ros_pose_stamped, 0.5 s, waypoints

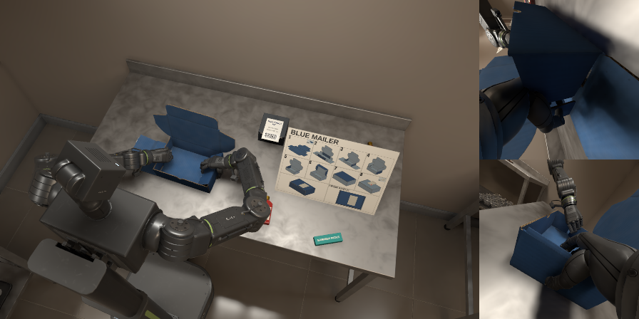R 477 -103 37, -21 25 -94, -3 96 27, 54, tips 12 9 104, 18 73 106, 3 78 105, -11 73 102, -22 72 93. L 505 120 29, 74 16 -66, -21 98 1, 0, tips 8 -28 92, 17 -38 88, 5 -38 53, -9 -36 47, -19 -36 42. Base. Camera -162 -494 1444, 46 19 -87, 37 -93 0
right_pose: {position: {x: 0.4773, y: -0.1025, z: 0.0370}, orientation: {x: 0.029, y: -0.986, z: -0.131, w: 0.102}}
right_gripper: {position: 0.0539}
right_thumb: {thumb_x: 0.0121, thumb_y: 0.0093, thumb_z: 0.1044}
right_index: {index_x: 0.0176, index_y: 0.0733, index_z: 0.1056}
right_middle: {middle_x: 0.0035, middle_y: 0.0783, middle_z: 0.1052}
right_ring: {ring_x: -0.0109, ring_y: 0.0733, ring_z: 0.1016}
right_little: {little_x: -0.0223, little_y: 0.0719, little_z: 0.0925}
left_pose: {position: {x: 0.5053, y: 0.1201, z: 0.0289}, orientation: {x: -0.095, y: 0.905, z: 0.047, w: 0.412}}
left_gripper: {position: 0.0000}
left_thumb: {thumb_x: 0.0081, thumb_y: -0.0276, thumb_z: 0.0921}
left_index: {index_x: 0.0172, index_y: -0.0380, index_z: 0.0877}
left_middle: {middle_x: 0.0054, middle_y: -0.0380, middle_z: 0.0529}
left_ring: {ring_x: -0.0087, ring_y: -0.0360, ring_z: 0.0467}
left_little: {little_x: -0.0185, little_y: -0.0357, little_z: 0.0425}
base: {forward: 0.0000, left: 0.0000, turn_left: 0.000}

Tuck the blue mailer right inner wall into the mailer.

right_pose: {position: {x: 0.4753, y: -0.1080, z: 0.0265}, orientation: {x: 0.023, y: -0.990, z: -0.061, w: 0.124}}
right_gripper: {position: 0.0317}
right_thumb: {thumb_x: 0.0134, thumb_y: 0.0252, thumb_z: 0.1030}
right_index: {index_x: 0.0175, index_y: 0.0645, index_z: 0.1056}
right_middle: {middle_x: 0.0035, middle_y: 0.0719, middle_z: 0.1052}
right_ring: {ring_x: -0.0109, ring_y: 0.0713, ring_z: 0.1026}
right_little: {little_x: -0.0234, little_y: 0.0697, little_z: 0.0921}
left_pose: {position: {x: 0.5052, y: 0.1212, z: 0.0216}, orientation: {x: -0.095, y: 0.896, z: 0.046, w: 0.431}}
left_thumb: {thumb_x: 0.0174, thumb_y: -0.0527, thumb_z: 0.0743}
left_index: {index_x: 0.0203, index_y: -0.0248, index_z: 0.0774}
left_middle: {middle_x: 0.0054, middle_y: -0.0377, middle_z: 0.0533}
left_ring: {ring_x: -0.0089, ring_y: -0.0361, ring_z: 0.0468}
left_little: {little_x: -0.0180, little_y: -0.0352, little_z: 0.0429}
